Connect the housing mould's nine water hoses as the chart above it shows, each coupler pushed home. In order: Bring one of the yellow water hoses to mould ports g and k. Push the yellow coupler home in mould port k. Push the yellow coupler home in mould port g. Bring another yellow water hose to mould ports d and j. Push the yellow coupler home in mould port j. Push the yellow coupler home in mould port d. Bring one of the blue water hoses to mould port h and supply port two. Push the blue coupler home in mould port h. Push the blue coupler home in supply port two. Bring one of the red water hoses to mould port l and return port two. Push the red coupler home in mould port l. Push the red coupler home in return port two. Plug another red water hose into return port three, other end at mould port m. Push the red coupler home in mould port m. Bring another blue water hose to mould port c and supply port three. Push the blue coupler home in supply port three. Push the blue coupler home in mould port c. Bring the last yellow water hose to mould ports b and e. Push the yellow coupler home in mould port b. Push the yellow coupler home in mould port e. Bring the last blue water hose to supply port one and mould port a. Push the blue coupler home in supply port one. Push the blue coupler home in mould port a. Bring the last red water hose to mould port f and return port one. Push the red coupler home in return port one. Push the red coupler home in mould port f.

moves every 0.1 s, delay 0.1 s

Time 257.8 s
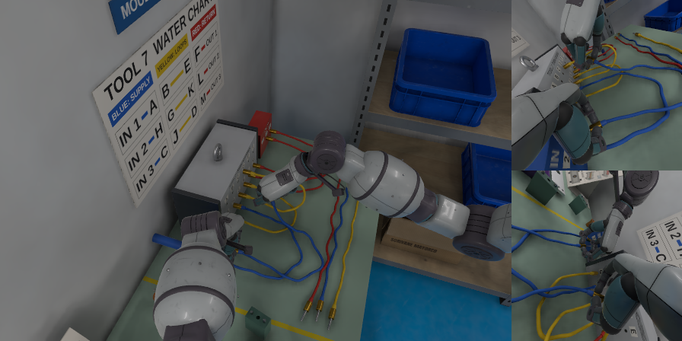C547 R510713423481589542409500459001t529542633i529570635m509556578e643702383 L484730388500600493478493403001t527459633i527430635m508444578e485641259

L497503501494503502500
L496503503493504503500
L495502503494504503500
L495501503496502502500
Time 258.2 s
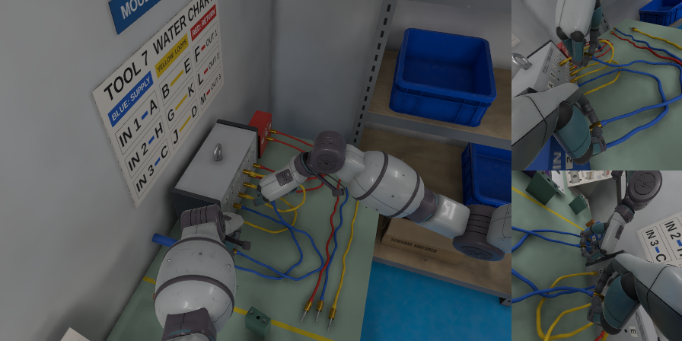C547 R510713423481589542409500459001t528542633i529571635m509556578e643702383 L483731388497599486474486404001t527459633i527430635m508444578e485639264

L494500501
L494499501499500501500
L495500501
L495500502
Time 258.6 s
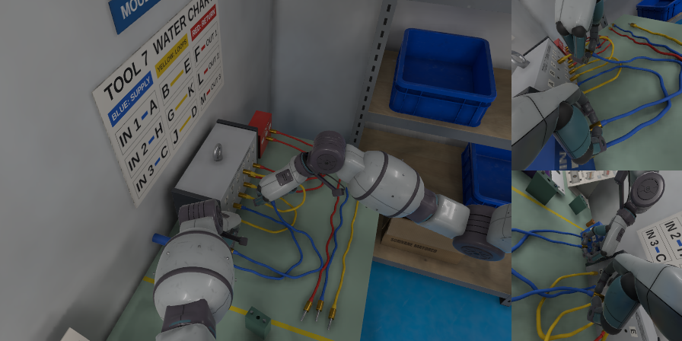C547 R510713423481589542409500459001t528542633i529571635m509556578e643702383 L480731389495598483473482405001t528459633i527430635m508444578e486639267

L495500502
hold
hold
Lt499487494
